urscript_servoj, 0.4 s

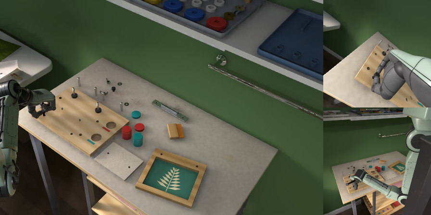R joints -58 -7 119 -26 -84 40, 369 322 38, 3 1 -100, 97 24 3, 4, tips 22 39 128, 24 71 130, 8 53 79, -13 50 71. Torso joints 780. Base. Camera 19 -813 1148, 48 54 -69, 77 -63 5
servoj([-1.0199, -0.1168, 2.0853, -0.4597, -1.4577, 0.7049])
rq_move(246)
set_thumb([0.022, 0.039, 0.128])
set_index([0.024, 0.071, 0.130])
set_middle([0.008, 0.053, 0.079])
set_ring([-0.013, 0.050, 0.071])
set_torso([0.780])
set_base([0.000, 0.000, 0.0000])

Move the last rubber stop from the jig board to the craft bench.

servoj([-1.0193, -0.1078, 2.0983, -0.4584, -1.4783, 0.6939])
rq_move(255)
set_thumb([0.023, 0.046, 0.125])
set_index([0.025, 0.063, 0.127])
set_middle([0.008, 0.054, 0.076])
set_ring([-0.013, 0.051, 0.068])
set_base([0.000, 0.000, -0.0004])
